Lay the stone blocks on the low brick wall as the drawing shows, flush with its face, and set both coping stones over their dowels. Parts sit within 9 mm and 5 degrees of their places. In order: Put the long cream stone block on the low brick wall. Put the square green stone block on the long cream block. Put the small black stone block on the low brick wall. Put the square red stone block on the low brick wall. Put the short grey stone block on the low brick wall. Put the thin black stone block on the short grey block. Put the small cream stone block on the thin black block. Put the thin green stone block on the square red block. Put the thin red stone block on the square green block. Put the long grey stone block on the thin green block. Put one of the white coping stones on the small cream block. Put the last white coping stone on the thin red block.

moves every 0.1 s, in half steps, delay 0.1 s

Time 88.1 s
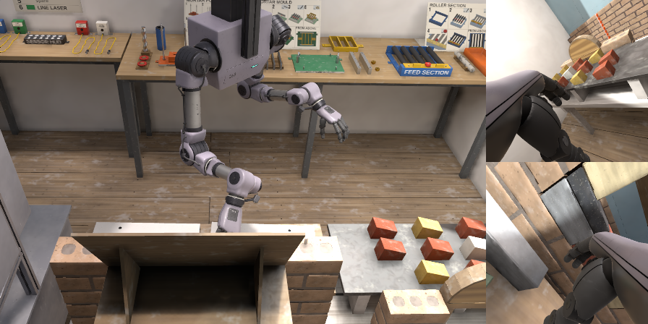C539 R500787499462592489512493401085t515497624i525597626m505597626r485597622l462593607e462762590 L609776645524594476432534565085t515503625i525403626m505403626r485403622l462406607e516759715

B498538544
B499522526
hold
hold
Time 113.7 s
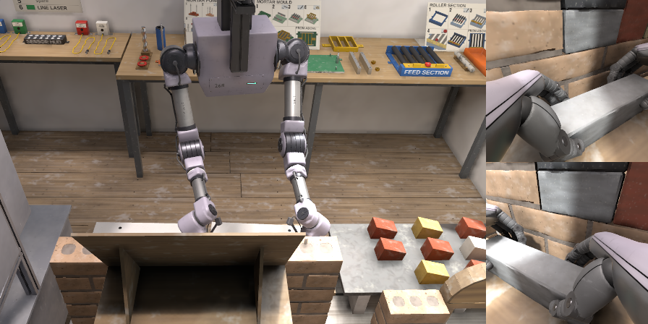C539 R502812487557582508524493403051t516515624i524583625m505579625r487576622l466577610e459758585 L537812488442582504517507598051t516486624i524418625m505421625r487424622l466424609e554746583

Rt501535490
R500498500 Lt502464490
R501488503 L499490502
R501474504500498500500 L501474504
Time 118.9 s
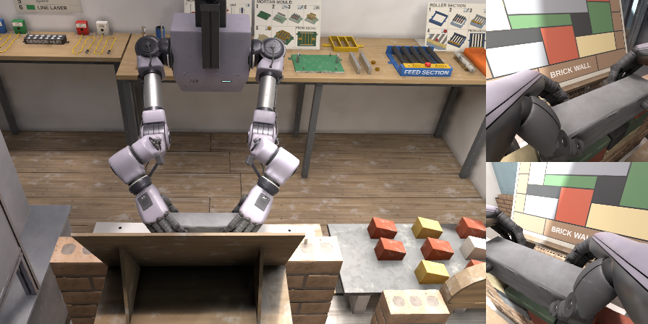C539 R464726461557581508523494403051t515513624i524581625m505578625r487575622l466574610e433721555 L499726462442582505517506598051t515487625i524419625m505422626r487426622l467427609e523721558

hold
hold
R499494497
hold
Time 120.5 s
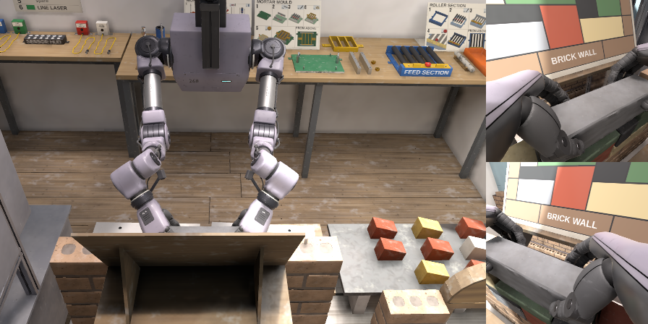C539 R465737459558581509522495403051t515513624i524581625m505578625r487575622l466574610e433722555 L499737459443582505517506598051t515487625i524419625m505422626r487426622l467427609e524720558

R498536495 L501534496
R498530495 L501530496
R498524495 L501524496
R499514497 L502516494
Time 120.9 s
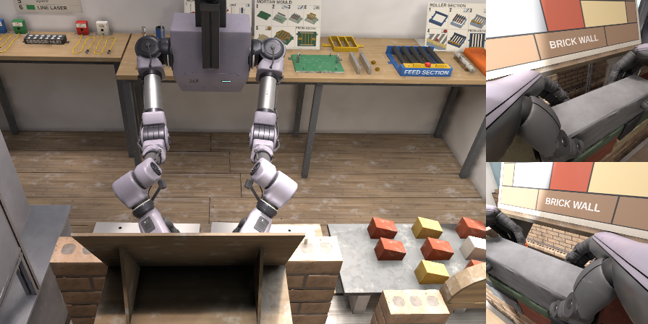C539 R465746458558581509522495403051t515513624i524581625m505578625r487575622l466574610e432724557 L499746460443582505517505598051t515487625i524419625m505422626r487426622l467427609e524723559

R499504496 L502504494
hold
hold
hold
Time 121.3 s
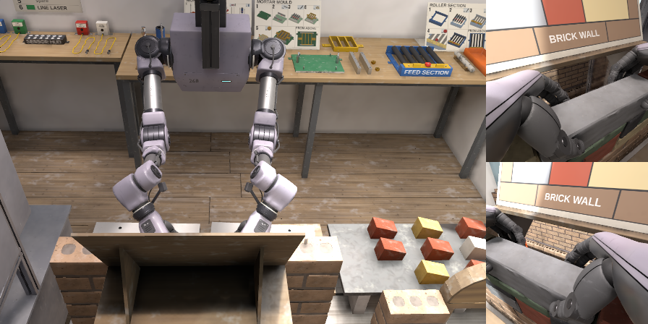C539 R465748458558581509522494403051t515513624i524581625m505578625r487575622l466574610e432725557 L499748459443582505517506598051t515487625i524419625m505422626r487426621l467427609e525723560

R501500498t503528494i499485498m500491498r500496499 L501500498t503471494i499515498m500510497r500502500
Rt501510499i500495500m500497500r500499500 L501498498t501490499i500505500m500504499r500501500
R501498498t500499500i500501500m500501500r500501500 Lt500501500i500499500m500499500r500499500
R500492500l500501500 L500492500l500499500
R499472502i500501500m500501500r500501500l500502500 L499470502i500499500m500499500r500499500l500498500
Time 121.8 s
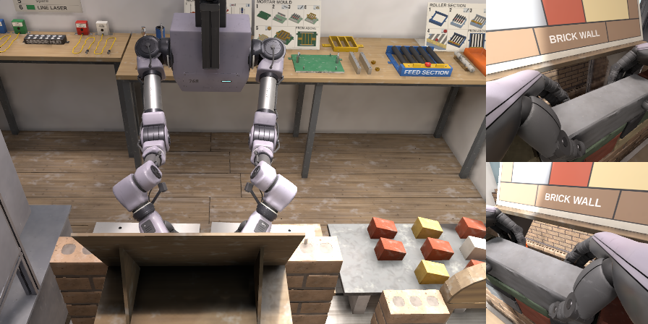C539 R465747458558581509523494403055t515511625i524582625m505579626r487575622l466574610e432725557 L499747459443582505517506598055t515489625i524418626m505421626r487425622l467427609e525724560

R496448505499500502500t500500499i500501500m500501500r500501500 L502446507t500500499i500499500m500499500r500498500
R488428517499500504500t500498500i500503500m500503500r500503500l499504500 L505426521501498498500t500502500i500497500m500497500r500497500l499496500
R479422535497502508500t500493500i501506500m500507500r499508500l499506500 L509422539501498496500t500506500i501494500m500494500r499492500l498492500
R464438559494506511500t500492500i501509500m500509500r499513500l497512500 L512440566502498494500t500507500i501491500m500491499r499488500l497487500
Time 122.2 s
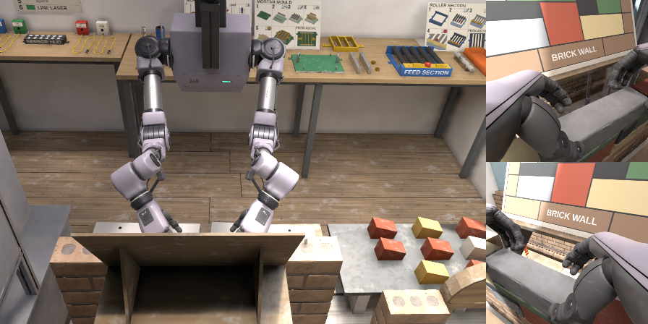C539 R463736460557582508522494403058t515510624i524585625m505582626r486578622l466577610e433724557 L500735461444582504516506598058t515490624i524415626m505419626r486422622l466424609e524723560

R453464577493508514500t500492500i501510500m500510500r499513500l497513499 L518468585501496492500t500508500i501490500m500490500r499487500
R447496589492508516500t500492500i501510500m500510500r499512500l498511497 L524504598502494490500t500508500i501490500m500490500r499488500l498492499
R444518597489508517500t500493500i501508500m500508500r499508500l498508497 L528528606502494490500t500507500i501492500m500492500r499491500l498492497
R444536597489508517500i500504500 L529550602503496491500i500496500
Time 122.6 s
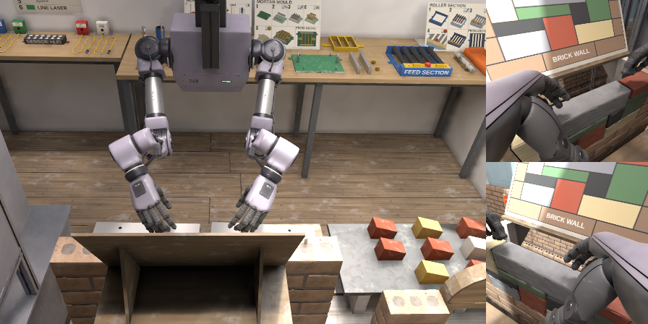C539 R453730475548588499517489402081t515499624i525597626m505594626r485594622l463591608e433734564 L505730478448586502513506599080t515500624i525403626m505407626r485407622l463411609e522733567

R446544595491508518500i500499500l500502499 L531564598503496491500i500500499r500498500l499495498
R450550591491508518500l500501500 L530572587502496488500i500502500
R453554589491508518500i500498500 L530576583502496488500i500502500
R453558589491508518500i500499500l500501500 L531582579503496491500i500502500
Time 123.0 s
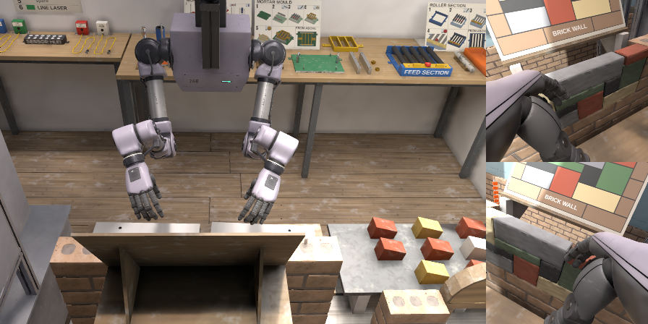C539 R442739494536592488512483402086t515496624i525598626m505597626r485597622l462595606e433749581 L511743497455589500509505599085t515503624i525402625m505404625r485403622l462405607e520748582

R454560587491508518500i500499500 L532584577503496492500
R454564587489508517500 L533586574501496492500
R454564587489508517500 L529586574501496492500
R452562585492508516500 L527586572501496492500
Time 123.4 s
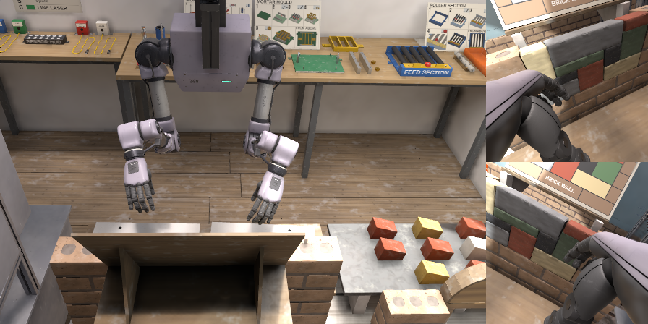C539 R433751512524595480509477403085t515496624i525597626m505597626r485597622l462596606e434760603 L518760513460592499506504600084t515503624i525404625m505403625r485403622l462405607e521758601

R451562582492508516500 L528588570501496492500
R451562582492506516500 L528588570501496492500
R452564585493506514500 L527592567501496492500
R454562581493508514500 L524592562500496494500
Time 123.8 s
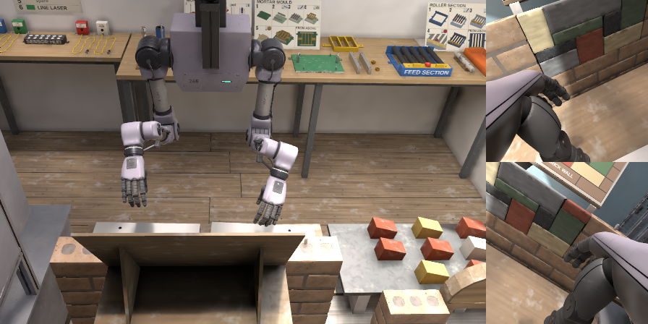C539 R422764529512595473507472404085t515496624i525597626m505597626r485597622l462596606e430765629 L524778527465594498503503600084t515503624i525404625m505403625r485403622l462405607e524764622

R456556575491508514500 L523596555500498494500
R465546562492506510500 L522598546
R476536544495504507500 L516596538501498498500
R486520521498502506500 L513582524
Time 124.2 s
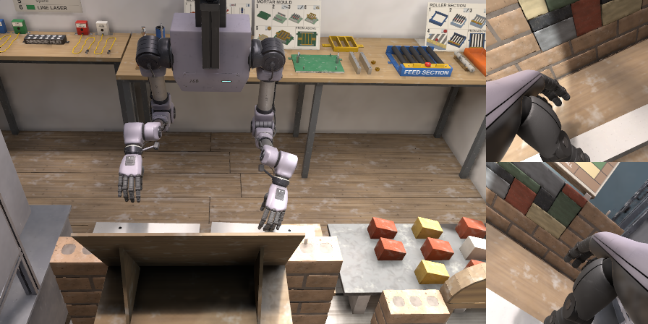C539 R414774543503594467504467406085t515496624i525597626m505597626r485597622l462596606e422761656 L529799538468595498502503600084t515503624i525404625m505403625r485403622l462405607e529765640

R495506507 L510560514
L505532504
hold
L498500499
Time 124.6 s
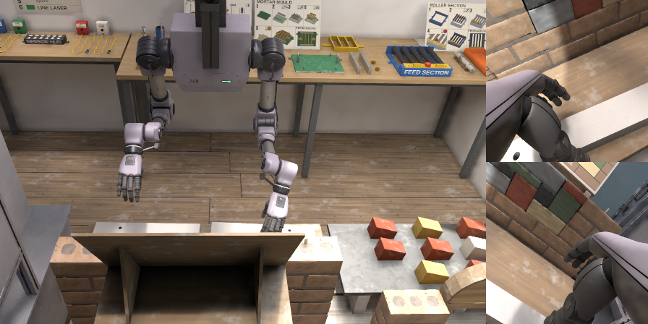C539 R413776545501594467505467406085t515496624i525597626m505597626r485597622l462596606e421759661 L531809541468595498502503600084t515503624i525404625m505403625r485403622l462405607e532764646

hold
hold
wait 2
R500502500 L503498499
hold
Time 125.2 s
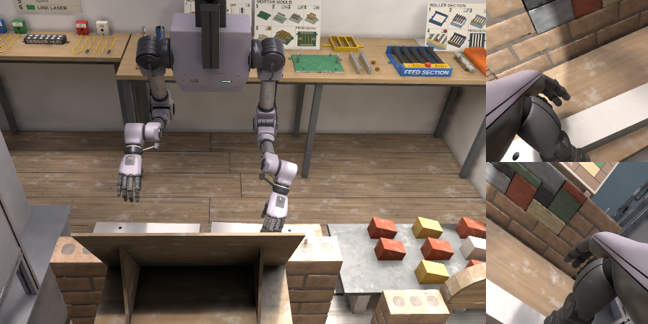C539 R413776545501594467505467406085t515496624i525597626m505597626r485597622l462596606e421759661 L530809541468595498502503600084t515503624i525404625m505403625r485403622l462405607e532765646

hold
hold
hold
L497516501499500497500t500496500i500504500m500503500r500503500l501503501
L497532503t500493500i499508500m500507500r501506500l501506502
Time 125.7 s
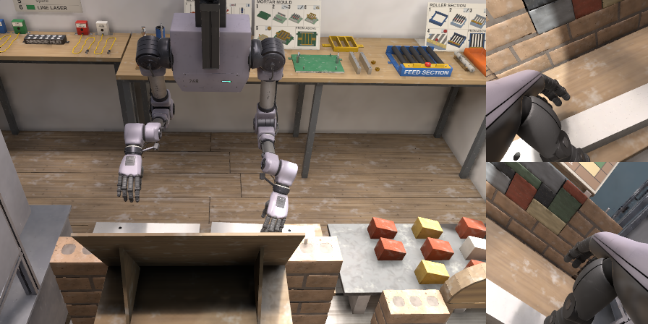C539 R413776545501594467505467406085t515496624i525597626m505597626r485597622l462596606e421759661 L531809541468595498502503600084t515503624i525404625m505403625r485403622l462405607e532765645

R500500500 L497542503t500490500i499511500m500510500r501509500l502508502
L499542502t500489500i499511500m500511500r501511500l502508501
L502530501t500489500i499511500m500511500r501511500l501507499
L500520500t500489500i499511500m500511500r501511500l501503499
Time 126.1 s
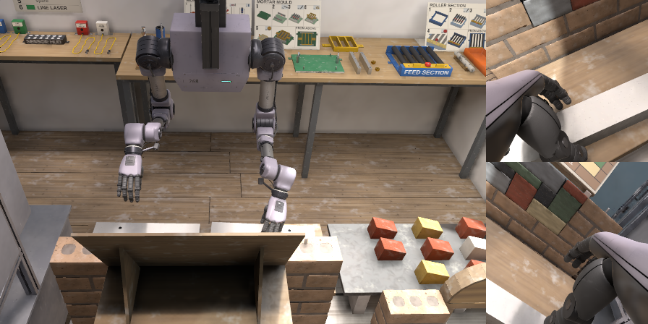C539 R413776545501594467505467406085t515496624i525597626m505597626r485597622l462596606e421759661 L530816541469595498502503600064t515493624i524415625m505413625r486412622l464417611e531764646

Lt500490500i499511500m500511500r501511500l499494498
Lt500501500i500501500m500504500
Lt501488499i500506499m500502499r500502499l500499500
Lt502472495i499512498m500505498r500503499l500501500
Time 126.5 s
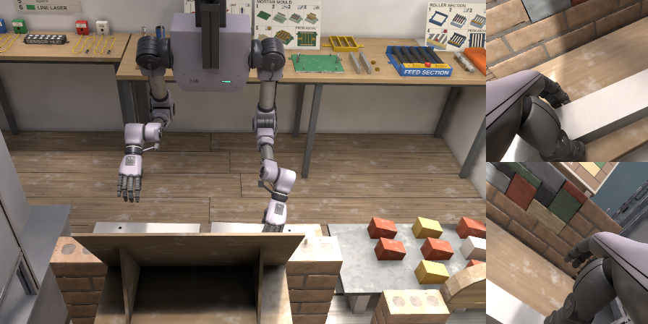C539 R413776545501594467505467406085t515496624i525597626m505597626r485597622l462596606e421759661 L530818541470595497502504600052t515489625i523422626m505422626r486422622l464414609e531765645

Lt503462491i499517497m500508498r500504499l500502500
Li499518497m500509498l500501500
L499502502t503463490i498521496m500512497
Ll500502500
hold
L499500502
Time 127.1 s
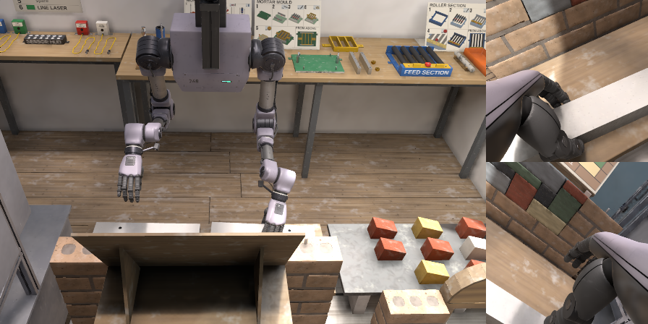C539 R413776545501594467505467406085t515496624i525597626m505597626r485597622l462596606e421759661 L530819541470595497502503600050t515486624i523422625m505421625r486421622l464417610e531765645

L500488500
L500472494l500502500
L500448481
L503420463
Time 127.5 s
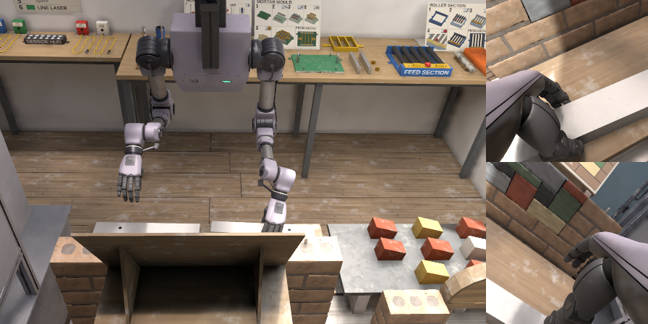C539 R413776545501594467505467406085t515496624i525597626m505597626r485597622l462596606e421759661 L530817542469595499502502600050t514487624i523422626m505421625r486421622l465419609e531765645

L503402444498498499500
L503386437
L503380433t506463490l500502500
L503384433500498500500
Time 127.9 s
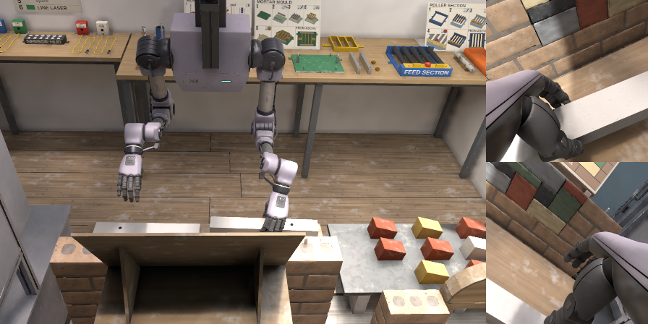C539 R413776545501594467505467406085t515496624i525597626m505597626r485597622l462596606e421759661 L530795530470595497501503600050t514487625i523422626m505421625r486421622l465419609e530765633

L502392435500498500500
L500388434
L500392436
L500390434498498499500
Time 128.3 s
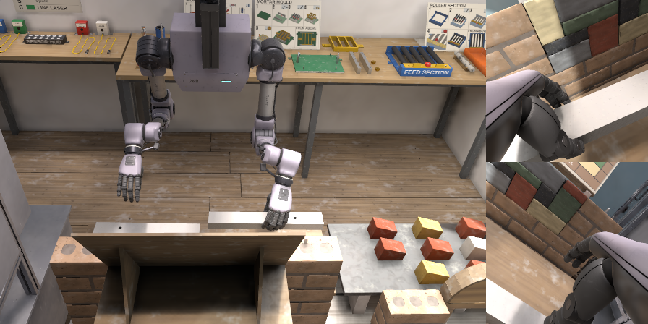C539 R413776545501594467505467406085t515496624i525597626m505597626r485597622l462596606e422759661 L530778519470595497500503600050t515487625i523422626m505422625r486421622l465421609e529764619

L498392434
L498392434
L498396434
L499396432500498500500
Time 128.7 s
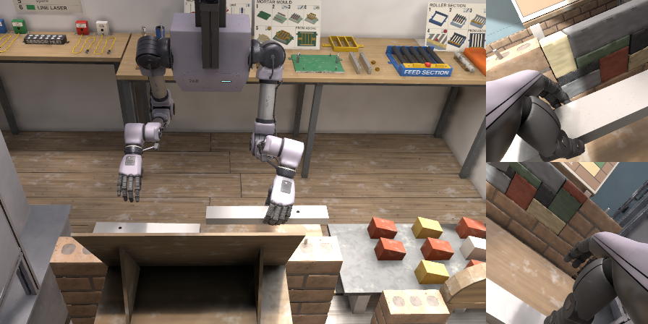C539 R413776545501594467505467406085t515496624i525597626m505597626r485597622l462596606e422759661 L529758506470595497499503600050t515487625i523422626m505422625r486421622l465421609e528758599

L499394427
L500396423
L501400420498498499500
L503406416
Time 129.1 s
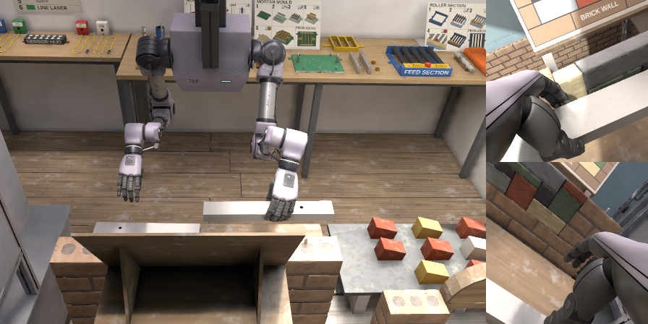C539 R413776545501594467505467406085t515496624i525597626m505597626r485597622l462596606e422759661 L528739491470595497498502600050t515487625i523422626m505422625r486421622l465421609e528747580

L503418410497498501500
L506432402497498501500
L507454405
L507476415498498499500
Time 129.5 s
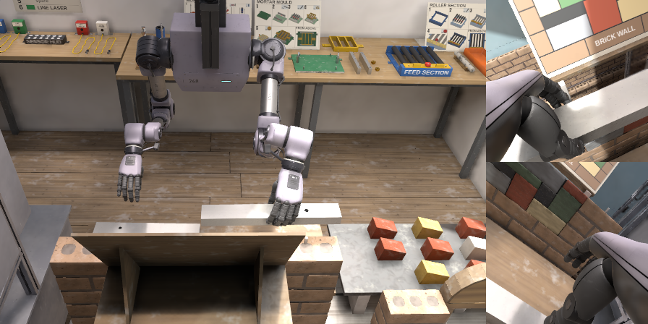C539 R413776545501594467505467406085t515496624i525597626m505597626r485597622l462596606e422759661 L528726473469595497497502600050t515487625i523422626m505422625r486421622l465421609e529730564

L504496436
L505504457
L504502478496498499500
Ll499502500
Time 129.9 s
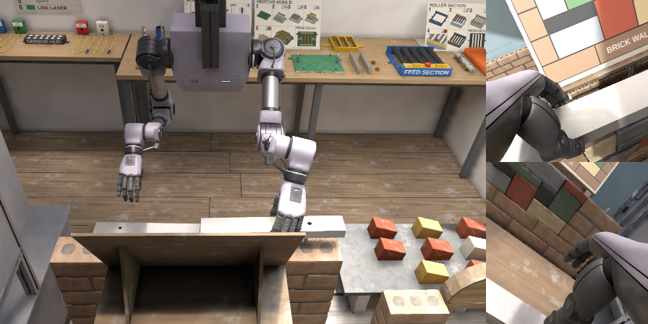C539 R413776545501594467505467406085t515496624i525597626m505597626r485597622l462596606e422759661 L529727462470595497496502600050t515487625i523422626m505422625r486421622l465421609e530720557

hold
hold
hold
L501490496
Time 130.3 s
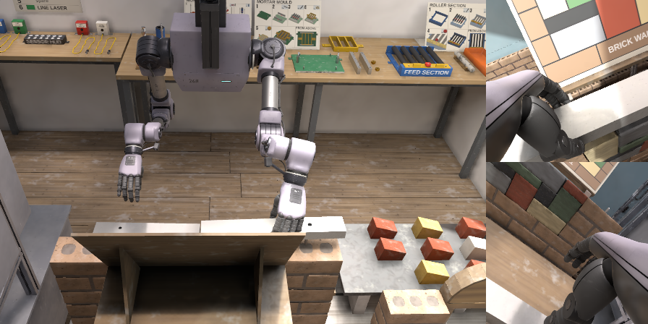C539 R413776545501594467505467406085t515496624i525597626m505597626r485597622l462596606e421759661 L529727461470595496495503600050t515487625i523422626m505422625r486421622l465421609e530720557

L502488494r500505499l499502500
Lr500505499l499502500
Ll499502500
Ll499502500
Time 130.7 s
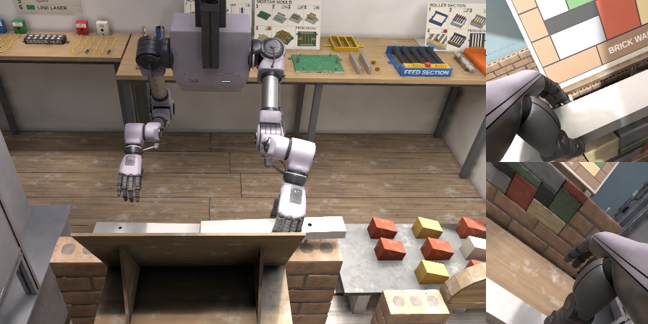C539 R413776545501594467505467406085t515496624i525597626m505597626r485597622l462596606e421759661 L529727461470595495495503600050t515487625i523422626m505422625r486422622l465422609e530720557

Ll499502500
L501490496l499502500
L499496496501502504500l499502500
L498502495502502505500l499502500
L499506496l499502500
L501506496501500503500l499502500
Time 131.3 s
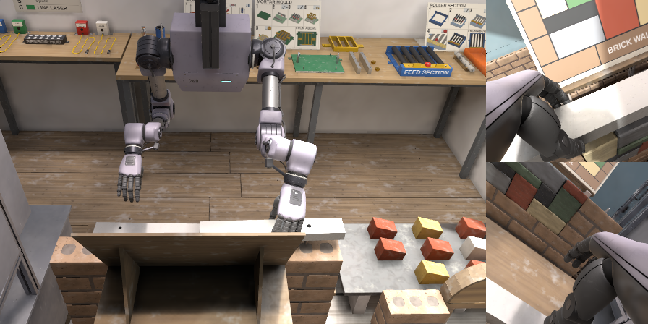C539 R413776545501594467505467406085t515496624i525597626m505597626r485597622l462596606e421759661 L529728461468595497496502600050t516487625i523422626m505422625r486422622l465422609e531720557

L501504496l499502500
L503504497l499502500
L503504497l499502500
L503508499l498502500
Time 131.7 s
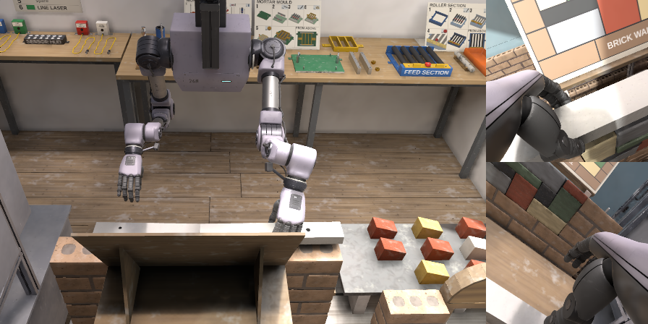C539 R413776545501594467505467406085t515496624i525597626m505597626r485597622l462596606e421759661 L528731460467594497496502600050t516487625i523422626m505422625r486422622l465422609e531721558

L503510499l498502500
L501510498l498503500
L501510496l498503500
L501510496l498503501
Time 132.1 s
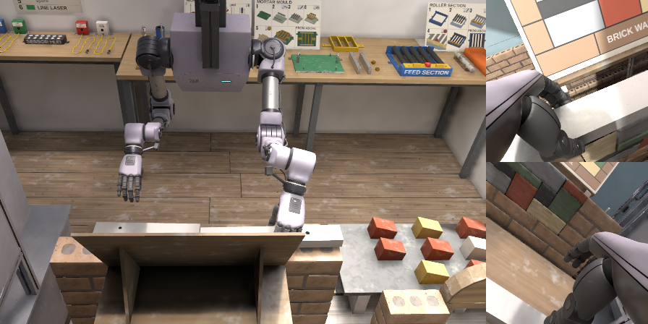C539 R413776545501594467505467406085t515496624i525597626m505597626r485597622l462596606e421759661 L528735461467594497496502600050t515487625i523422626m505422625r486422622l465422609e531723559

Ll498503501
Ll498502500
Ll498501500
Ll498501500
L501502498t502471494i499516497m500508498r500503500l498501500
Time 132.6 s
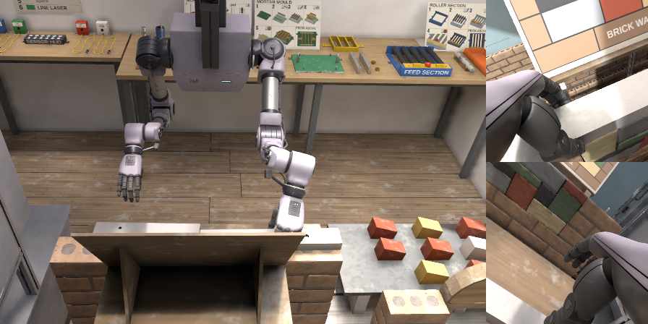C539 R413776545501594467505467406085t515496624i525597626m505597626r485597622l462596606e421759661 L528737460467594497496502600050t516487625i523422626m505422625r486422622l465422609e531724559

L501500498t501490499i500505499m500503499r500501500l500501500
L501498498t500501500i500499500m500499500r500499500l500501500
Ll500499500
L502492501i500499500m500499500r500499500
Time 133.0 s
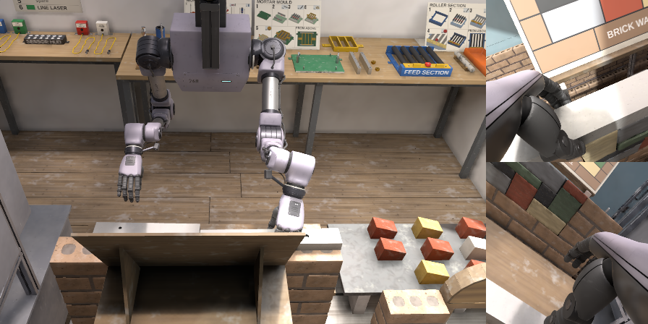C539 R413776545501594467505467406085t515496624i525597626m505597626r485597622l462596606e421759661 L528737460467594497496502600052t516489625i523422626m505422625r486422622l465422609e531724560

L502474507t500499500i500499500m500498500r500498500l500498500
L503454516500498500500t500501500i500497500m500497500r500496500l499496500
L505444540500494500500t500505500i501493500m500494500r499493500l499494500
L508450567501488498500t500507500i501491500m500491500r499490500l498492500
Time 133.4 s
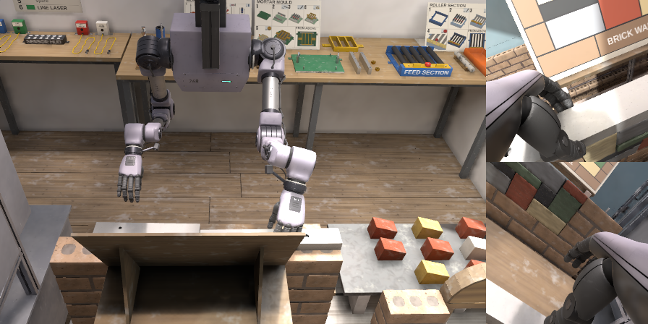C539 R413776545501594467505467406085t515496624i525597626m505597626r485597622l462596606e421759661 L529732461467594496496503600055t515490625i524420626m505419625r486418622l465420609e531723559

L514474592503484499500t500508500i501490500m500489500r499489500
L518500604502480501500t500508500i501490500m500489500r499490500l499495499
L521530606502480501500t500508500i501491500m500491500r499492500l499494498
L524552600503480499500i500495500m500495500r500496500l499494498
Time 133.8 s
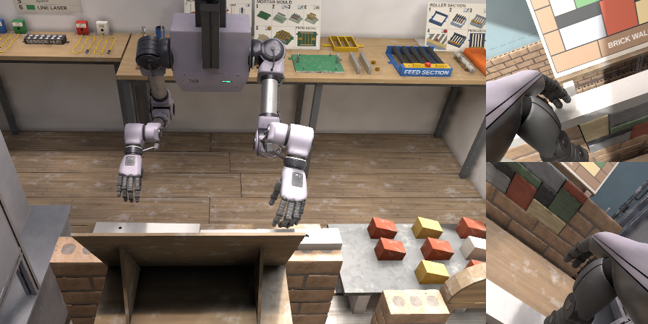C539 R413776545501594467505467406085t515496624i525597626m505597626r485597622l462596606e421759661 L532726477468595492485503599076t515498625i525408626m505407625r485406622l463411609e529733566

L528572589503480499500t500502500i500499500m500499500r500499500l499495498
L530586577502482501500
L532596565502482501500
L529598555503484499500
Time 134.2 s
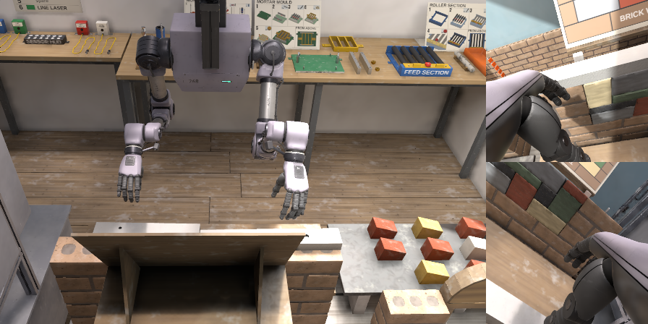C539 R413776545501594467505467406085t515496624i525597626m505597626r485597622l462596606e421759661 L537739495470595488471503596085t515503625i525403626m505403626r485403622l462407607e529749582

L529600549503484499500
L529602542500486500500
L528604540500486500500
L526606539501484498500
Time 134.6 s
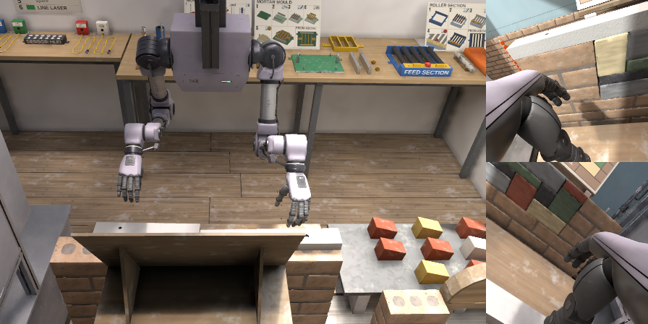C539 R413776545501594467505467406085t515496624i525597626m505597626r485597622l462596606e421759661 L543759505472595485460503592085t515503625i525403626m505403626r485403622l462408608e532759601

L525608537501482498500
L523608536500482500500
L522606540500482500500
L521604542500482500500
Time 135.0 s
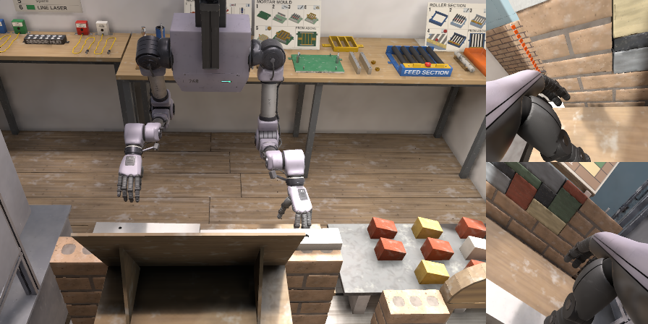C539 R413776545501594467505467406085t515496624i525597626m505597626r485597622l462596606e421759661 L549781513474595482450503587085t515503625i525403626m505403626r485403622l462408608e533764618

L519600543501480498500
L517598542501478498500
L515580535499482497500
L512556526498488499500
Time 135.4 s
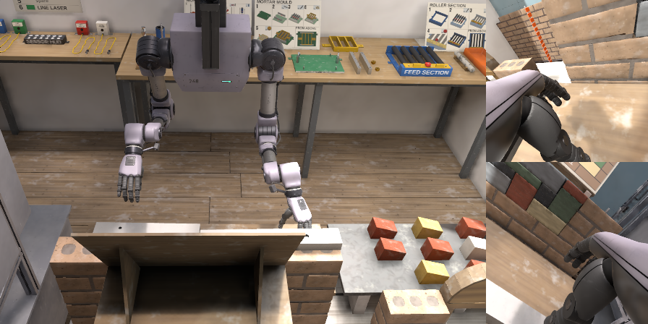C539 R413776545501594467505467406085t515496624i525597626m505597626r485597622l462596606e421759661 L553801521477595479438502579085t515503625i525403626m505403626r485403622l462408608e533765631

L508530513
hold
hold
hold
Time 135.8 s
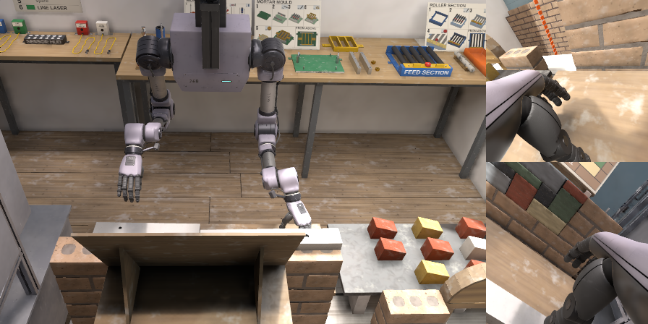C539 R413776545501594467505467406085t515496624i525597626m505597626r485597622l462596606e421759661 L555809525479595477434503575085t515503625i525403626m505403626r485403622l462408608e533765635

hold
L500500500500498500500
B499499497
B498495489
B495488477
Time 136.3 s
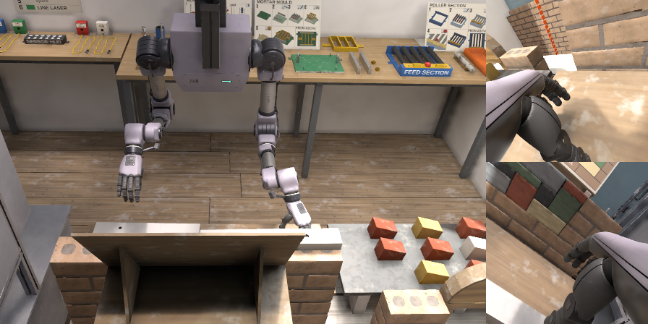C539 R413776545501594467504467406085t515496624i525597626m505597626r485597622l462596606e421759661 L555809525479595477434503575085t515503625i525403626m505403626r485403622l462408608e532765634

B491481463
B487475451
B485471441
B483467433
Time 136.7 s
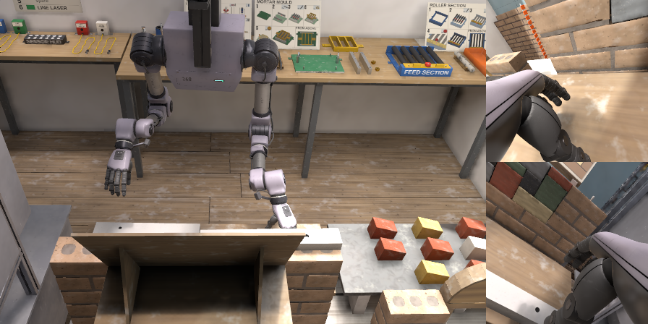C539 R397776554498594467495467406085t515496624i525597626m505597626r485597622l462596606e417759669 L537809521477595479441503581085t515503625i525403626m505403626r485403622l462408608e525765632

B481463426
B479461422
B478459418
B479460419
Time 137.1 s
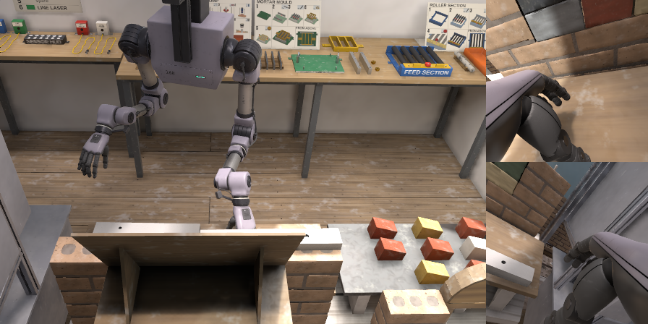C539 R366776580491594468476467409085t515496624i525597626m505597626r485597622l462596606e409759688 L496809518473595484459503591085t515503625i525403626m505403626r485403622l462408608e507765630

B480461421
B480464425
B481466430
B484469437
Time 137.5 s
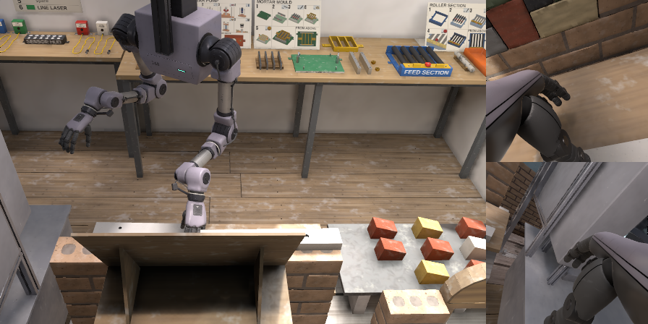C539 R339776615484594470457467416085t515496624i525597626m505597626r485597622l462596606e405759711 L452809526470595491480503598085t515503625i525403626m505403626r485403622l462408608e488765632

B488474449
B490479458
B493486471
B496492484
